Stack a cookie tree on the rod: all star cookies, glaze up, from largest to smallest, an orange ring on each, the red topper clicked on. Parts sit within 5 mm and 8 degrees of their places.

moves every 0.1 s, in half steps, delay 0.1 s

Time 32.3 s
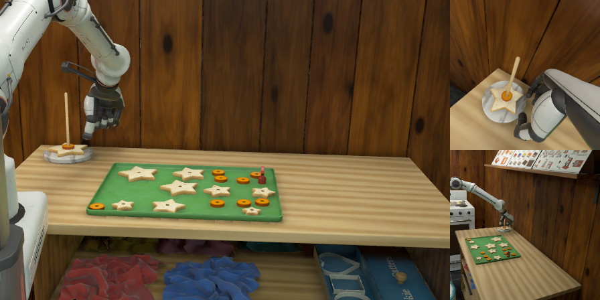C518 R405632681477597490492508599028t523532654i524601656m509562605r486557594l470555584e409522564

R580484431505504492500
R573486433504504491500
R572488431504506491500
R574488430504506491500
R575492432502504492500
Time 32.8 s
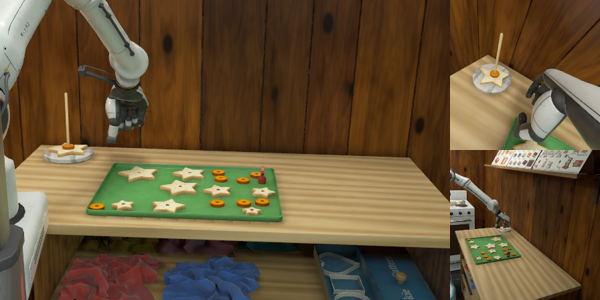C518 R426628663484599497498503600028t523532654i524601656m509562605r486557594l470555584e416506552

R573496435502504492500
R566502440502504492500
R557510448500504493500
R549516458500502496500
R536518470
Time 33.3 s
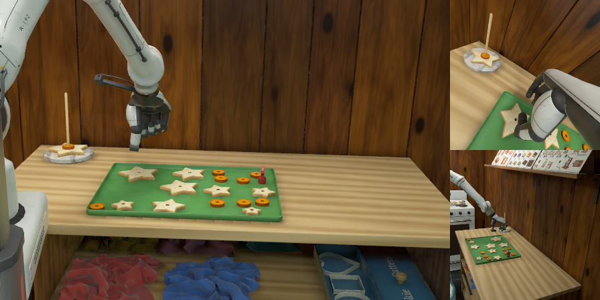C518 R445629648491600501502500600028t523532654i524601656m509562605r486557594l470555584e420499542

R520516483
hold
R501500497
hold
hold
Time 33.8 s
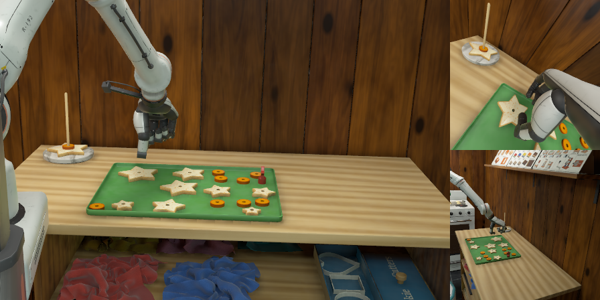C518 R449632645491600500502500600028t523532654i524601656m509562605r486557594l470555584e423500542

hold
Rt501497505i499505507
Rt501485517i497520518
R501498497t500467522i498536520
Rt499463515i499535511
Rt499470504i501524501
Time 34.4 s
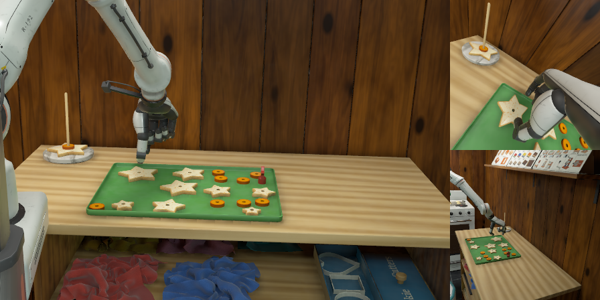C518 R449632645491600500502500600056t524515672i520624676m509562605r486557594l470555584e423500542

R499498498t498486498i501510498
Rt499493498
Rt499497499
hold
hold
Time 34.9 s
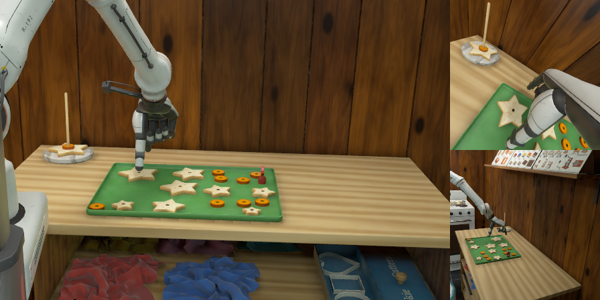C518 R449632645491600500502500600099t522484675i522648676m509562605r486557594l470555584e423500542

hold
R499500498t500510502i500489502
R499504498t500515502i500483502
R498506497t500515501i500484501
R498506497t500510500i500488500
R498506497t500509499i500488500
R499506498t500511500i500488500
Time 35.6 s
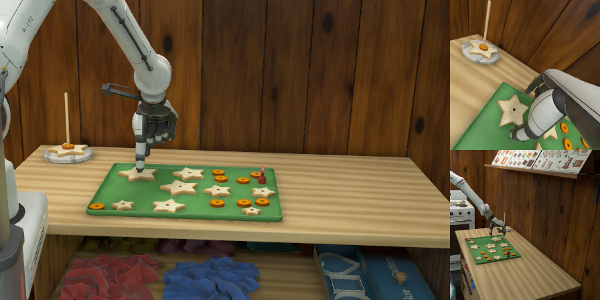C518 R449634645491600500502500600070t522503677i522627678m509562605r486557594l470555584e423501542

R499506498t500511500i500495500
R499506498t500510500i500495500
R498506497t500501500r500500499
R498504497t500503500i500491500m500500497r500501497l500501498
R499504498i500499500m500500501r500501500l500500501
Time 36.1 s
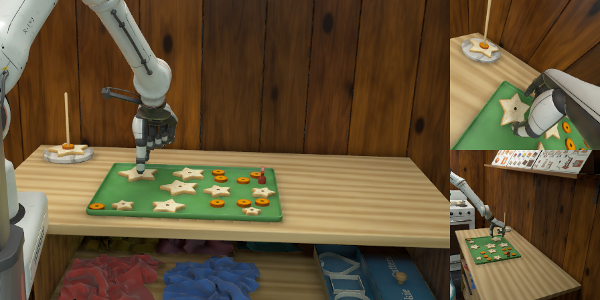C518 R449636645491600500502500600052t522515677i522615678m509562605r486557593l470555584e424502543

R499506498t500504500i500497500m500500501l501500500
R499516498500502500500t500502500i500503500r500500502l501500501
R499522498
R501524497
R501518497
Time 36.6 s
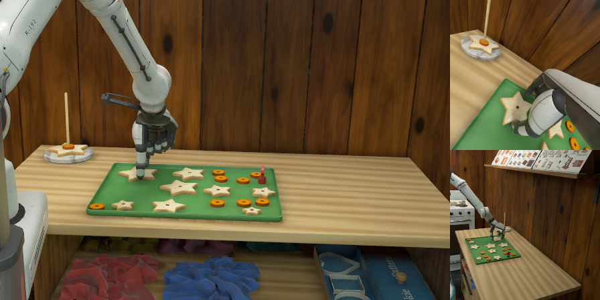C518 R449640645491600500503501600049t522518677i522614678m509562605r486558594l470556584e425503545

R499510498
R499502498
Rt499500500
hold
Rt499503500i499497500
Rt500509500i500492500
R498504497t500512500i500488500
Rt500512500i500494500
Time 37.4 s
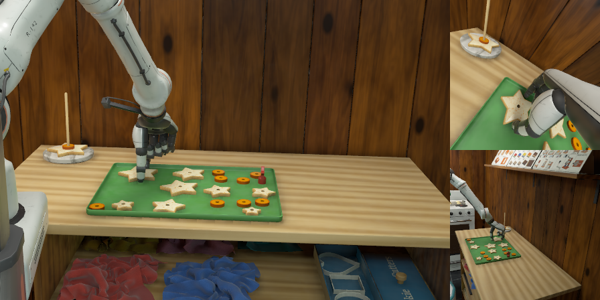C518 R449642645491600500503500600046t521519677i521612678m509562605r486558594l470556584e425505546

Rt500500499i500499500
Rt500502499i500495499m500500499r500500499l500500499
Rt501506499i501491499m500500496r500500496l500500497
Rt501510499i501490499m500500495l501500496
Rm500500495r500500496l501501496
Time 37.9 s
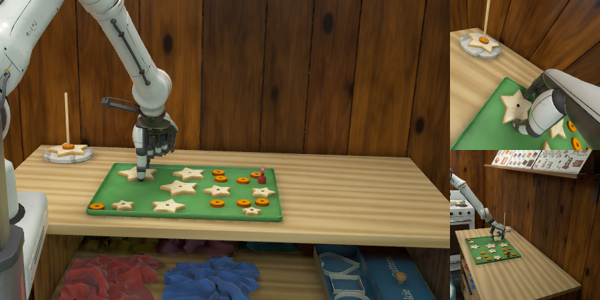C518 R449642645491600500503500600040t521523676i521607678m509562604r486558593l470556583e425505546

Rt501512499i501490499m500500496r500500496l501501496
Rm500500496r500500496
R498498497m500500496r500501496l500501497
R498490497m500500496r500501496l500501497
R499478498t500511499i501489499m500500496r500501496l500501497
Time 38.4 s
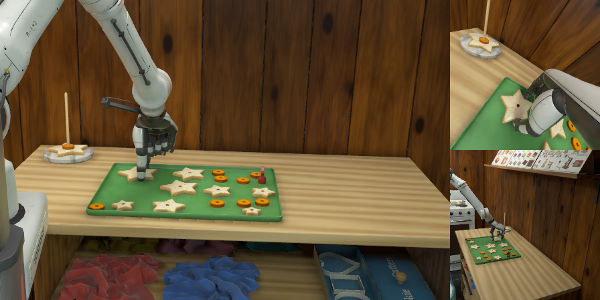C518 R449642645491600500503500600039t522524677i521606678m509562596r486558586l470557577e425504546

R497468499i501489498m500500496r499501496l500501497
R490466504m500501496
R480470513500498500500r499502498l500501498
R460478527500496500500m500502498r500502498
R445488539500496500500
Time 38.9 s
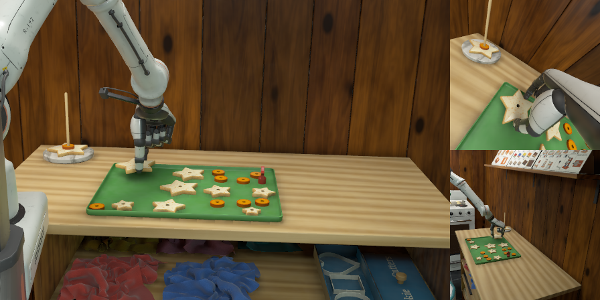C518 R447635646491600500502500600039t521524677i521605678m509563590r486559581l469559573e423501544

R428494550499496503500
R420492557501494502500
R419486555501494502500
R422476553502496503500
R435456548502496503500
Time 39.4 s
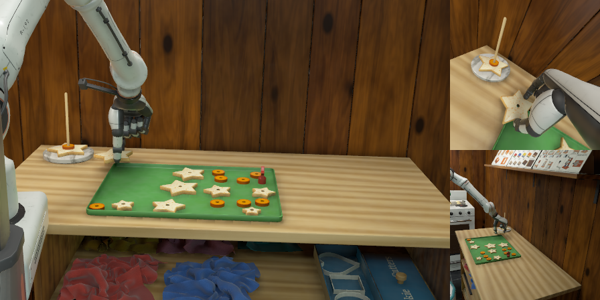C518 R428633660490600499497501600040t521524677i521605678m509564589r486560580l469559572e415504550

R450438536501494502500
R465416524501496502500
R475402516502496503500
R477394517502496503500
R476398518499496503500
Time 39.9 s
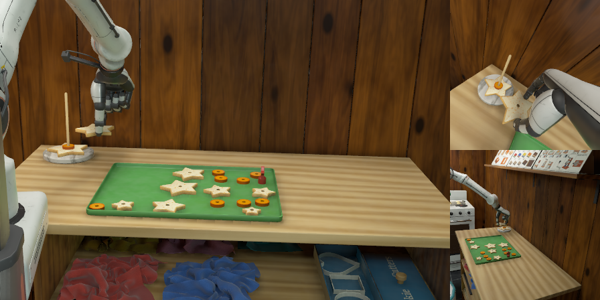C518 R415615670488599499493500600040t521524677i521605678m509564589r486560580l469559572e410501548

R464406525498496501500
R453418534498496501500
R439444543499496503500
R431464548
R438486544
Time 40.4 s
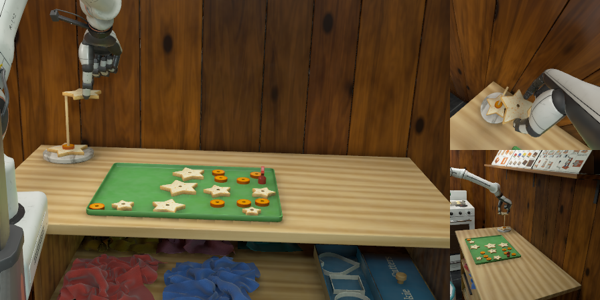C518 R404593678487599498490500599040t521524677i521605678m509564589r486560580l469559572e405500548

R446496538
R462500526
R478500514
R490498504
hold
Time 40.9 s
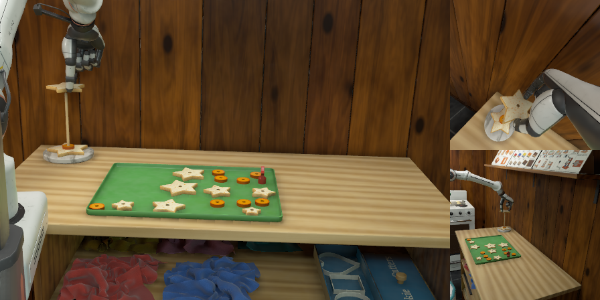C518 R391591687486599498489501599040t521524677i521605678m509564589r486560580l469559572e401506554

hold
hold
R502498499
hold
R501500497
R500504496
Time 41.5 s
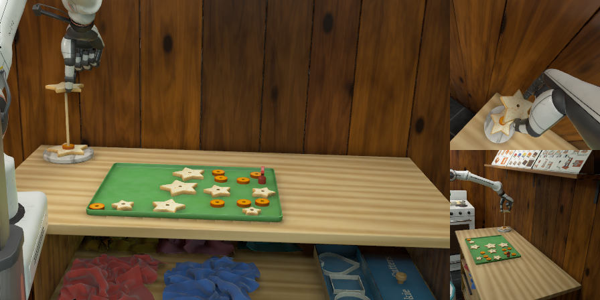C518 R391592687486599498489500599040t521524677i521605678m509564589r486560580l469559572e401506554

R500510496
R501516497
R499526498
R501538497t502512499r499501499
R501556497
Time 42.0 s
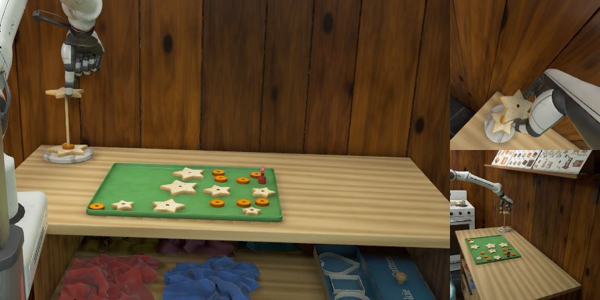C518 R391597687486599498489500599040t521524677i521605678m509564589r486560580l469559572e401507555

R500568500
R500574500
R499578498
R501578497
R499576498
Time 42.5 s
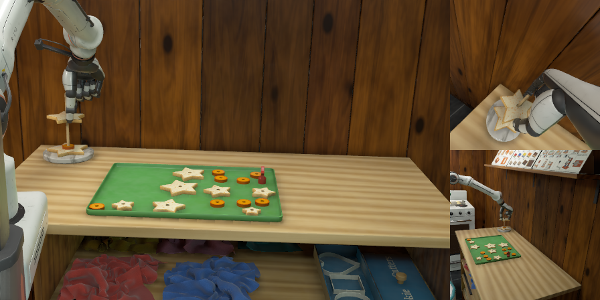C518 R391616687486599498489501599040t522524677i521605678m509564589r485561579l469559572e401512559

R499570498
R499562498
R499544498
R499528498
hold
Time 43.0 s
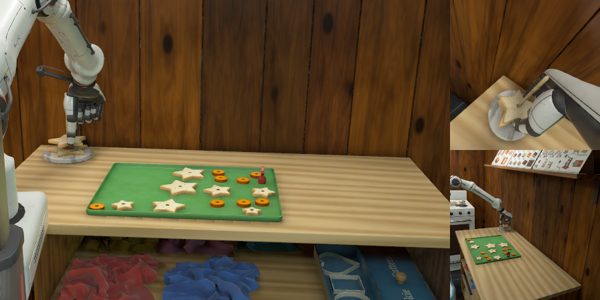C518 R391633687486599498489501599040t522523677i521605678m509564589r485561579l469559572e401519564

R500502500
hold
hold
Rt501512498i501491499
Rt500507500i500499501m500500501
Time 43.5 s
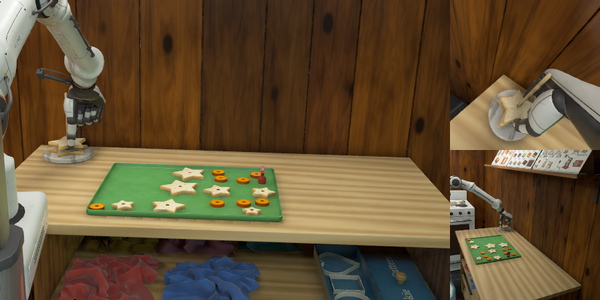C518 R391634687486599498489500599040t522523677i521605678m509564589r485561579l469559572e401520565

Rt500492502i500516503m500499505r500499502l500500501
Rt500474501i500528501m500497510r501496504l501498503
R501498497t499464498i500539497m500500510r500499507l501497507
Rt500473497m500500509r500498511l501497509
Rt501485497i501514497m500500507r500499509
